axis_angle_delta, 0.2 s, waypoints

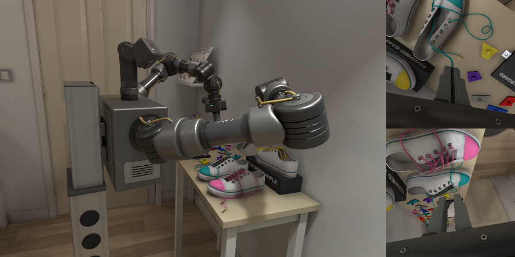R 432 -192 215, -3 59 -80, -100 -4 1, 12. L 508 98 221, 5 -26 -97, -17 95 -26, 2. Base. Camera -154 -898 507, 45 86 -25, 89 -46 4

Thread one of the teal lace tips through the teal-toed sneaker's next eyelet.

right position: 0.0 0.0 0.0
left position: -3.8 2.5 4.3; rotation: -0.32 -0.17 -0.93 24.2; gripper: 0.0
base: 0.0 0.0 0.0
